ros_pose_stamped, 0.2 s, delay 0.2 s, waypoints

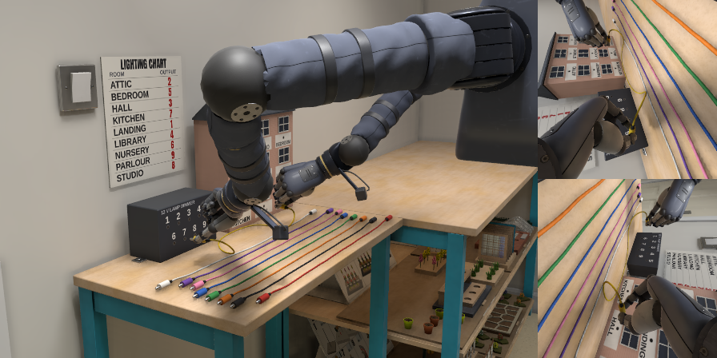R 600 -85 841, 73 -22 -64, 28 96 -1, 1, tips 16 35 124, 16 57 126, 7 44 67, -10 41 59, -21 40 54. L 586 222 841, 71 28 -65, -37 93 0, 0, tips 16 -35 124, 16 -58 126, 7 -44 67, -10 -42 60, -21 -40 54. Base. Camera -181 1057 1199, 57 -79 -21, -81 -58 -1
right_pose: {position: {x: 0.6000, y: -0.0854, z: 0.8405}, orientation: {x: 0.125, y: 0.898, z: -0.062, w: 0.417}}
right_gripper: {position: 0.0009}
right_thumb: {thumb_x: 0.0157, thumb_y: 0.0347, thumb_z: 0.1241}
right_index: {index_x: 0.0160, index_y: 0.0571, index_z: 0.1255}
right_middle: {middle_x: 0.0067, middle_y: 0.0442, middle_z: 0.0668}
right_ring: {ring_x: -0.0099, ring_y: 0.0413, ring_z: 0.0594}
right_little: {little_x: -0.0211, little_y: 0.0402, little_z: 0.0536}
left_pose: {position: {x: 0.5864, y: 0.2224, z: 0.8411}, orientation: {x: -0.169, y: 0.892, z: 0.080, w: 0.412}}
left_gripper: {position: 0.0003}
left_thumb: {thumb_x: 0.0156, thumb_y: -0.0355, thumb_z: 0.1242}
left_index: {index_x: 0.0161, index_y: -0.0577, index_z: 0.1258}
left_middle: {middle_x: 0.0068, middle_y: -0.0440, middle_z: 0.0670}
left_ring: {ring_x: -0.0096, ring_y: -0.0420, ring_z: 0.0595}
left_little: {little_x: -0.0211, little_y: -0.0401, little_z: 0.0542}
base: {forward: 0.0000, left: 0.0000, turn_left: 0.000}

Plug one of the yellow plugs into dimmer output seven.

right_pose: {position: {x: 0.6209, y: -0.0458, z: 0.8255}, orientation: {x: 0.020, y: 0.906, z: -0.010, w: 0.422}}
right_gripper: {position: 0.0000}
right_thumb: {thumb_x: 0.0162, thumb_y: 0.0397, thumb_z: 0.1232}
right_index: {index_x: 0.0159, index_y: 0.0520, index_z: 0.1246}
right_middle: {middle_x: 0.0066, middle_y: 0.0434, middle_z: 0.0662}
right_ring: {ring_x: -0.0100, ring_y: 0.0413, ring_z: 0.0595}
right_little: {little_x: -0.0215, little_y: 0.0403, little_z: 0.0538}
left_pose: {position: {x: 0.6083, y: 0.1987, z: 0.8231}, orientation: {x: -0.064, y: 0.905, z: 0.031, w: 0.420}}
left_gripper: {position: 0.0000}
left_thumb: {thumb_x: 0.0163, thumb_y: -0.0426, thumb_z: 0.1225}
left_index: {index_x: 0.0169, index_y: -0.0516, index_z: 0.1247}
left_middle: {middle_x: 0.0068, middle_y: -0.0439, middle_z: 0.0671}
left_ring: {ring_x: -0.0096, ring_y: -0.0421, ring_z: 0.0594}
left_little: {little_x: -0.0207, little_y: -0.0399, little_z: 0.0545}
